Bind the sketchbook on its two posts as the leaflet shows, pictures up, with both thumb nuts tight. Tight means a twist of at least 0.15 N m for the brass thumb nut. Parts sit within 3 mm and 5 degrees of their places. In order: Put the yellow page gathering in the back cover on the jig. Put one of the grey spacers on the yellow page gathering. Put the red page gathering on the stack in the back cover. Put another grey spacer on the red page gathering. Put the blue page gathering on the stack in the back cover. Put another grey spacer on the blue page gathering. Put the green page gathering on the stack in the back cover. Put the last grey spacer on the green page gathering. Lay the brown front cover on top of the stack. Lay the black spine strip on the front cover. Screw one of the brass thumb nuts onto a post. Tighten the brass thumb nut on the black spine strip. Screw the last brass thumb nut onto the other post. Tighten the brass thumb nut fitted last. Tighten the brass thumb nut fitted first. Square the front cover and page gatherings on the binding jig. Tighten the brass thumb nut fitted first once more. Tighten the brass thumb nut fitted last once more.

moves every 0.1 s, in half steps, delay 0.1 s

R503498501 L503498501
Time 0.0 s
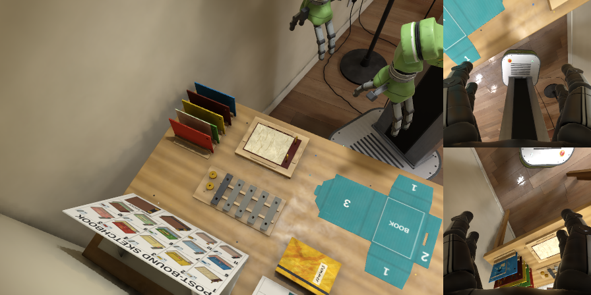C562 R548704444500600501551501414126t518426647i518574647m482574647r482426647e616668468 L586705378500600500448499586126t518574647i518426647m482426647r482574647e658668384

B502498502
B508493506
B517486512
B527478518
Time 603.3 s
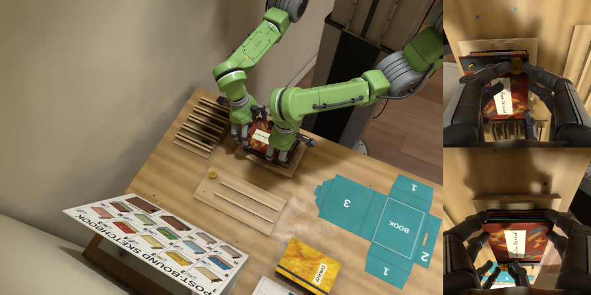C562 R500743388521597487549501587085t518450647i518550647m482556646r482446646e530680458 L522739365500600499445499416017t519515647i518483647m482471647r482529647e594684388

L505510502501516502500
hold
Li500506499
hold
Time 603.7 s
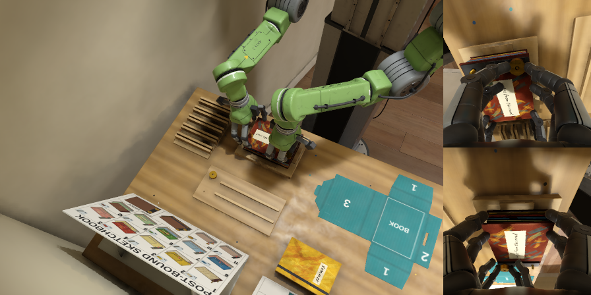C562 R500743388521597487549501587085t518450647i518550647m482556646r482446646e530680458 L523740366500600499438499422017t519516647i518483647m482471647r482529647e596684389

hold
hold
hold
hold
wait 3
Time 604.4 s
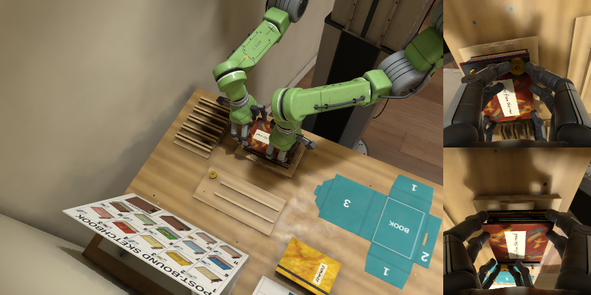C562 R500743388521597487549501587085t518450647i518550647m482556646r482446646e530680458 L523740366500600499438499422016t519517647i518484647m482471647r482529647e596684389

hold
hold
hold
hold
hold
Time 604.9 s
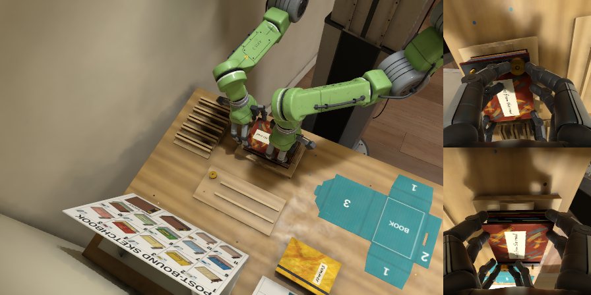C562 R500743388521597487549501587085t518450647i518550647m482556646r482446646e530680458 L523740366500600499438499422016t519517647i518484647m482471647r482529647e596684389

hold
hold
hold
hold
hold
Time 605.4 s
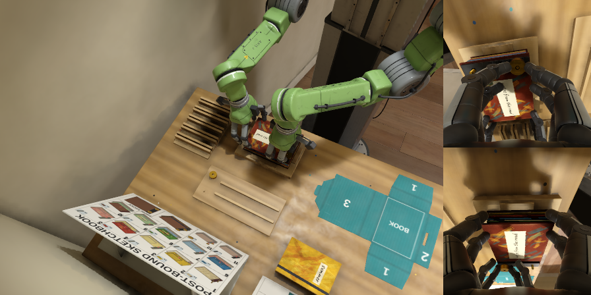C562 R500743388521597487549501587085t518450647i518550647m482556646r482446646e530680458 L523740366500600499438499422016t519517647i518484647m482471647r482529647e596684389

hold
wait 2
Li500505499
hold
hold
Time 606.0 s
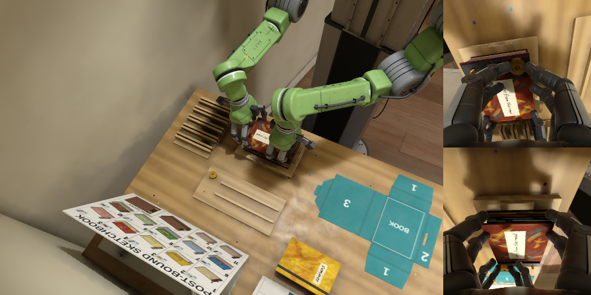C562 R500743388521597487549501587085t518450647i518550647m482555646r482446646e530680458 L523740366500600499438499422016t519517647i518484647m482471647r482529647e596684389

hold
hold
hold
hold
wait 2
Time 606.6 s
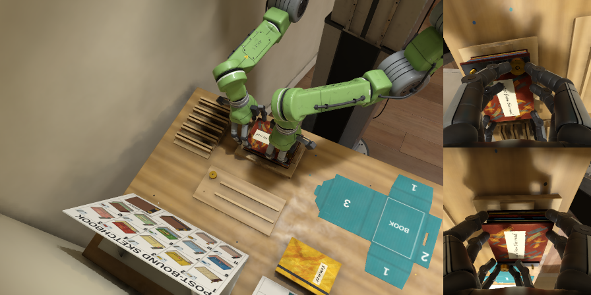C562 R500743388521597487549501587085t518450647i518550647m482555646r482446646e530680458 L523740366500600499438499422016t519517647i518484647m482471647r482529647e596684389

hold
hold
hold
hold
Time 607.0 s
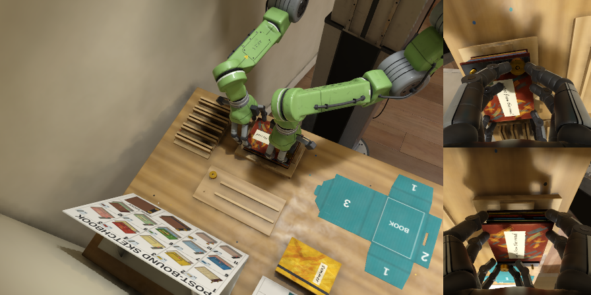C562 R500743388521597487549501587085t518450647i518550647m482555646r482446646e530680458 L523740366500600499438499422016t519517647i518484647m482471647r482529647e596684389

hold
hold
hold
hold
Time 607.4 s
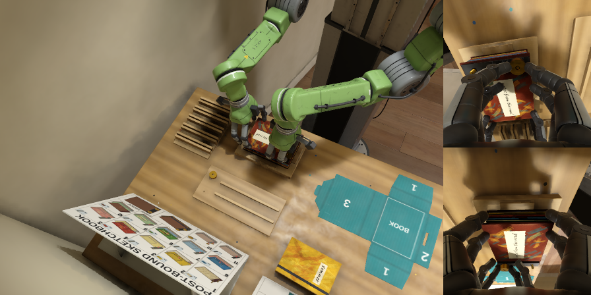C562 R500743388521597487549501587085t518450647i518550647m482555646r482445646e530680458 L523740366500600499438499422016t519517648i518484647m482471647r482529647e596684389

hold
hold
hold
hold
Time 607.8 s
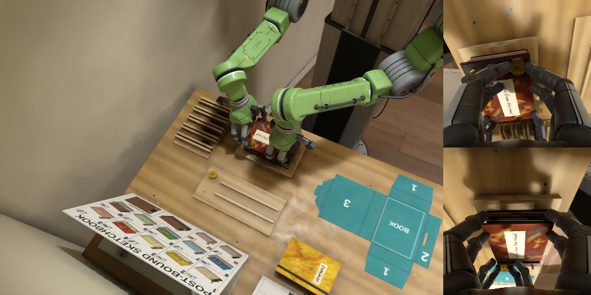C562 R500743388521597487549501587085t518450647i518550647m482555646r482446646e530680458 L523740366500600499438499422016t519517647i518484647m482471647r482529647e596684389

hold
hold
hold
Lt500505499i500495499
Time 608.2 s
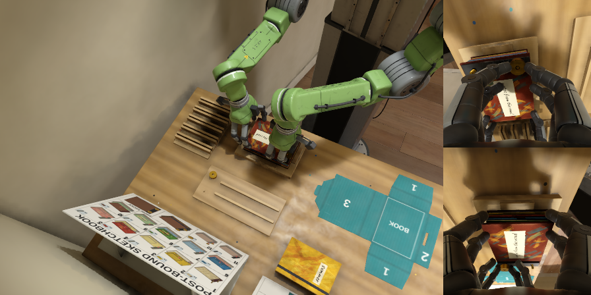C562 R500743388521597487549501587085t518450647i518550647m482555646r482445646e530680458 L523740366500600499438499422016t519517647i518484647m482471647r482529647e596684389

Li500493499
Li500493499
Li500494501
Li500497502
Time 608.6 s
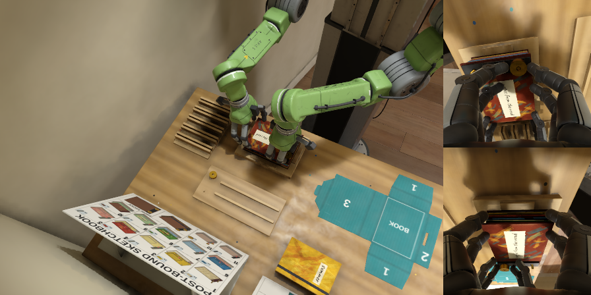C562 R500743388521597487549501587085t518450647i518550647m482555646r482445646e530680458 L523740366500600499438499422027t519521647i518479645m482471647r482529647e596684389

Li500499502
Li500502501
hold
Li500503500
L501502497
Li500501500
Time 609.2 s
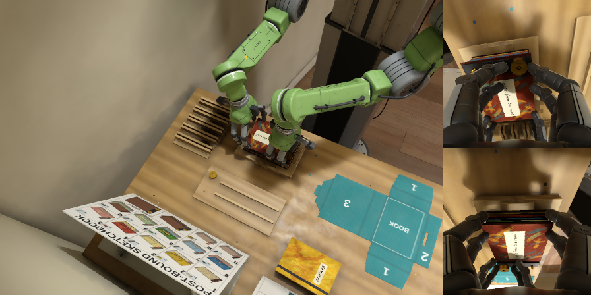C562 R500743388521597487549501587085t518450647i518550647m482554646r482445646e530680458 L523740366500600499438500422027t519522647i518479646m482471647r482529647e596684389

hold
Li500499501
Li500498501
L500500500
L500496500
L500492500
L499486498
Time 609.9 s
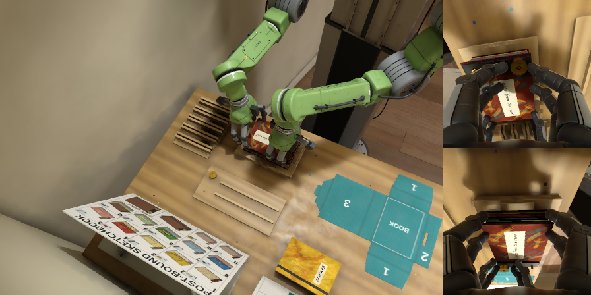C562 R500743388521597487549501587085t518450647i518550647m482555646r482445646e530680458 L523740366500600499438499422027t519522647i518478647m482471647r482529647e596684389

L499482498i500501500
L500484500
L500488500
L500494500
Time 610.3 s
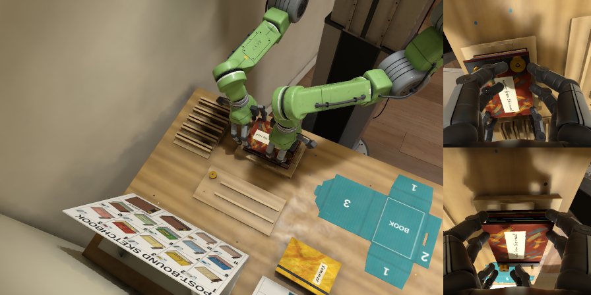C562 R500743388521597487549501587085t518450647i518550647m482555646r482446646e530680458 L523737365500600499438499422027t519522647i518479647m482471647r482529647e595684389

hold
hold
hold
hold
hold
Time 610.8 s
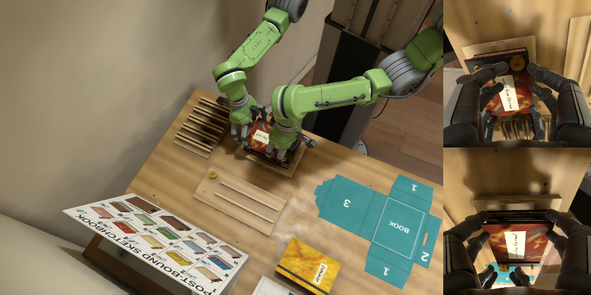C562 R500743388521597487549501587085t518450647i518550647m482556646r482446646e530680458 L522736365500600499438499422027t519522647i518479647m482471647r482529647e595683389

hold
hold
hold
hold
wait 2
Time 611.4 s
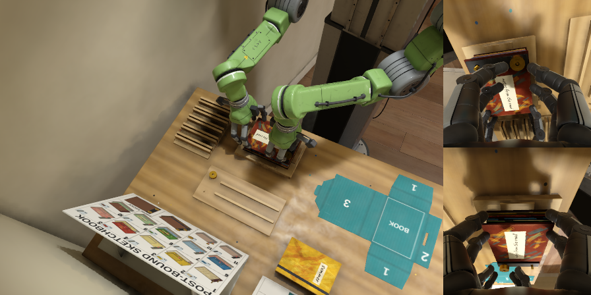C562 R500743388521597487549501587085t518450647i518550647m482556646r482446646e530680458 L522736365500600499438499422027t519522647i518479647m482471647r482529647e595683389

hold
hold
hold
hold
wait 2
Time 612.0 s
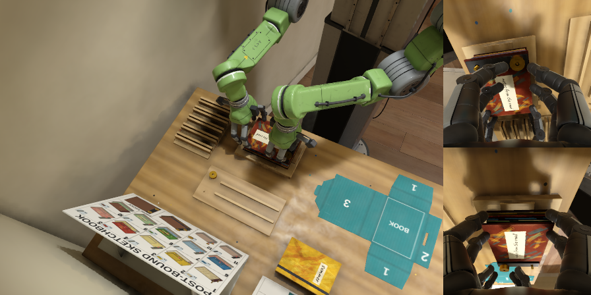C562 R500743388521597487549501587085t518450647i518550647m482556646r482446646e530680458 L522736365500600499438499422027t519522647i518479647m482471647r482529647e595683389

hold
hold
hold
hold
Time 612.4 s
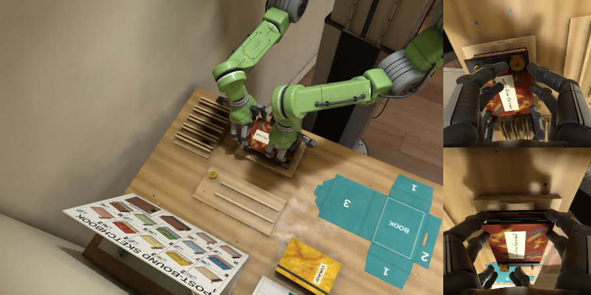C562 R500743388521597487549501587085t518450647i518550647m482556646r482446646e530680458 L522736365500600499438499422027t519522647i518479647m482471647r482529647e595683389

hold
hold
Lt500490500i500510500
hold
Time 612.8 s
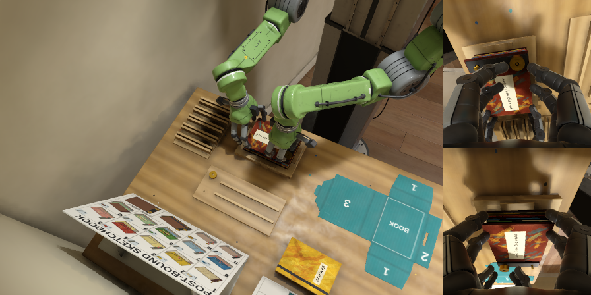C562 R500743388521597487549501587085t518450647i518550647m482556646r482446646e530680458 L522736365500600499438499422027t519522647i518479647m482471647r482529647e595683389

hold
hold
hold
hold
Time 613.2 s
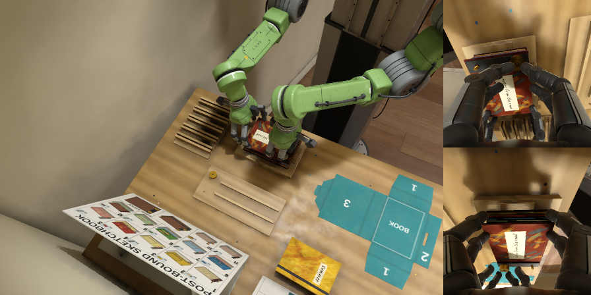C562 R500743388521597487549501587085t518450647i518550647m482556646r482446646e530680458 L522736365500600499438499422007t519512646i518489647m482471647r482529647e595683389

hold
hold
hold
hold
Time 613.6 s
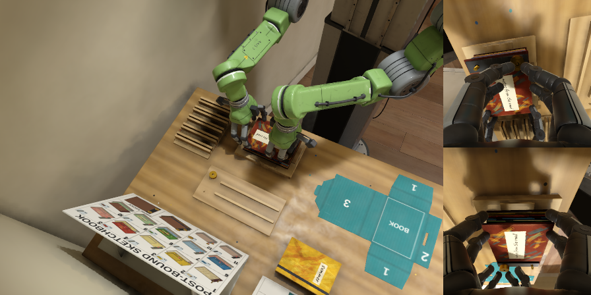C562 R500743388521597487549501587085t518450647i518550647m482556646r482446646e530680458 L522736365500600499438499422007t519512646i518489647m482471647r482529647e595683389

hold
hold
hold
hold
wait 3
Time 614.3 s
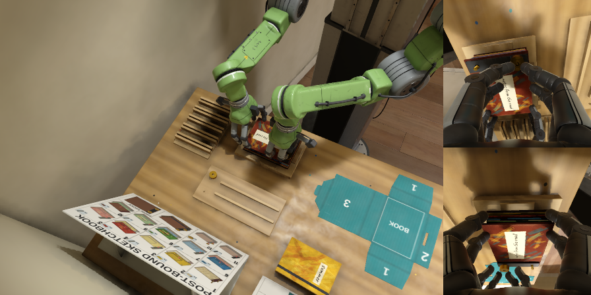C562 R500743388521597487549501587085t518450647i518550647m482555646r482446646e530680458 L522736365500600499438499422007t519512646i518489647m482471647r482529647e595683389

hold
hold
hold
hold
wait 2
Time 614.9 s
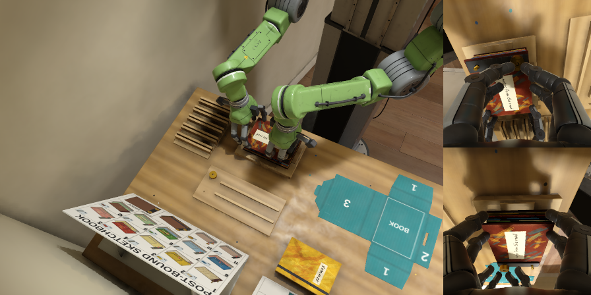C562 R500743388521597487549501587085t518450647i518550647m482556646r482446646e530680458 L522736365500600499438499422007t519512646i518489647m482471647r482529647e595683389

hold
hold
hold
hold
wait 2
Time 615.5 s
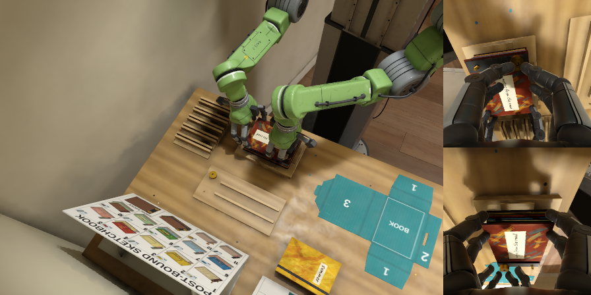C562 R500743388521597487549501587085t518450647i518550647m482555646r482446646e530680458 L522736365500600499438499422007t519512646i518489647m482471647r482529647e595683389

hold
hold
hold
hold
hold
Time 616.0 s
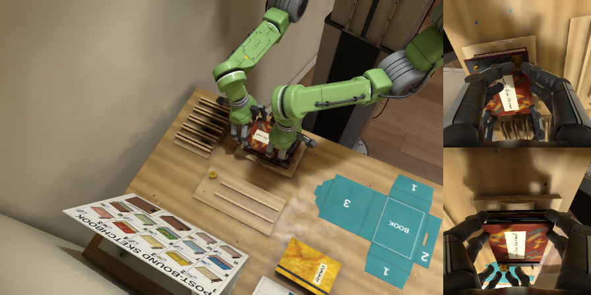C562 R500743388521597487549501587085t518450647i518550647m482556646r482446646e530680458 L522736365500600499438499422007t519512646i518489647m482471647r482529647e595683389

hold
hold
hold
hold
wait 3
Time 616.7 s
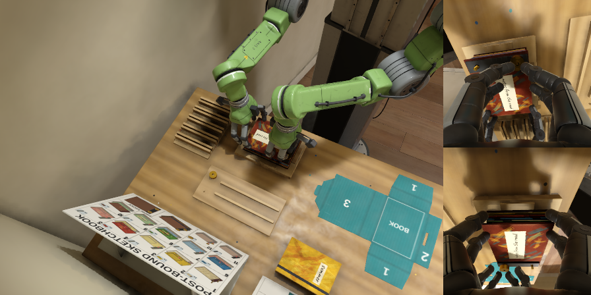C562 R500743388521597487549501587085t518450647i518550647m482556646r482446646e530680458 L522736365500600499438499422007t519512646i518489647m482471647r482529647e595683389

hold
hold
hold
hold
hold
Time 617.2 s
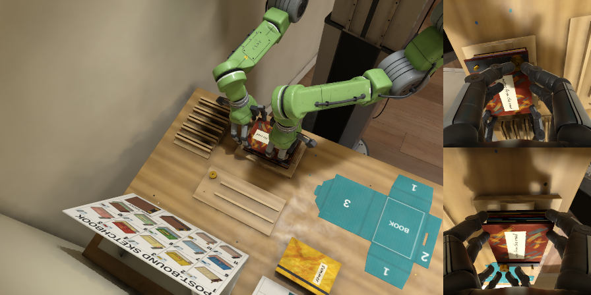C562 R500743388521597487549501587085t518450647i518550647m482556646r482446646e530680458 L522736365500600499438499422007t519512646i518489647m482471647r482529647e595683389

hold
hold
hold
hold
hold
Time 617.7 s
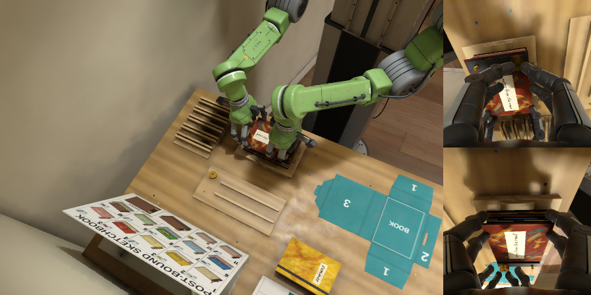C562 R500743388521597487549501587085t518450647i518550647m482556646r482446646e530680458 L522736365500600499438499422007t519512646i518489647m482471647r482529647e595683389

hold
hold
hold
hold
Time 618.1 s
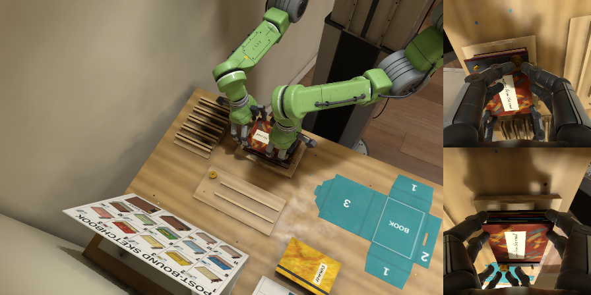C562 R500743388521597487549501587085t518450647i518550647m482556646r482446646e530680458 L522736365500600499438499422007t519512646i518489647m482471647r482529647e595683389

hold
L502502499
L502504499
L503508501
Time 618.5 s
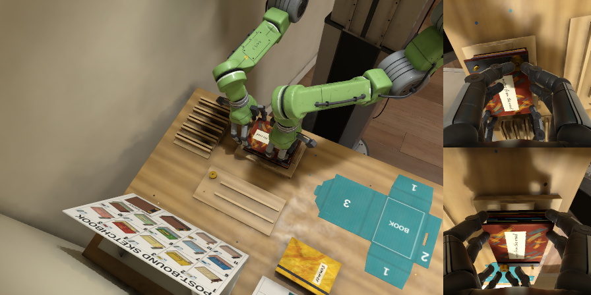C562 R500743388521597487549501587085t518450647i518550647m482556646r482446646e530680458 L523737365500600499438499422007t519512646i518489647m482471647r482529647e595683389

L503508501
L503510501
L502514499
L502516499i500499501
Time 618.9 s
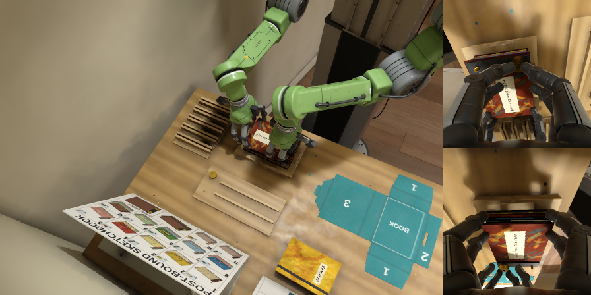C562 R500743388521597487549501587085t518450647i518550647m482555646r482445646e530680458 L523738366500600499438499422007t519512647i518489646m482471647r482529647e596684389

L504514498t499499500
Li500501500
L503514501
Lt500500501
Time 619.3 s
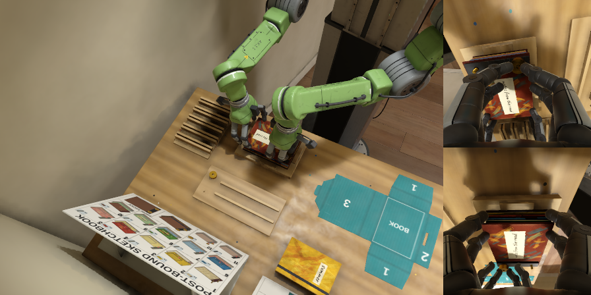C562 R500743388521597487549501587085t518450647i518550647m482555646r482445646e530680458 L523738365500600498438499422009t518512646i518486647m482471647r482529647e596684389

hold
Lt501500501
L504514500
hold
